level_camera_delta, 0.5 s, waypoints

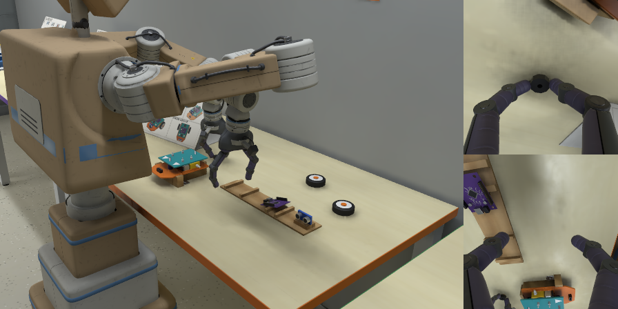R 8 509 1064, -7 99 12, -88 0 -48, 80, tips 0 -49 146, 0 48 147. L -44 591 1424, 7 98 20, -94 0 35, 22, tips 0 19 146, 0 -20 146. Base. Camera 613, 0 38 92, 100 -1 0

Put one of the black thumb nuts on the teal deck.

R500500500500499499499t500500500i500500500 L459434442500485499483t500494498i500508497 B500500500
